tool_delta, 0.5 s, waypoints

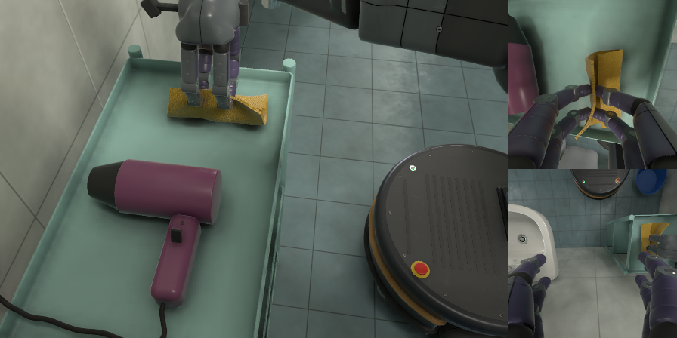R -24 234 801, 0 100 0, -15 0 -99, 151, tips 22 -87 176, 22 87 176, -22 87 176, -22 -87 176. L -65 495 504, -3 98 -18, 15 18 97, 0, tips 21 10 174, 22 -9 174, -22 -8 174, -22 8 173. Camera 1356, -1 81 59, 100 1 0

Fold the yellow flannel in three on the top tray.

R500500500 L507536508523498493500t500481491i500529484m500528484r500474486
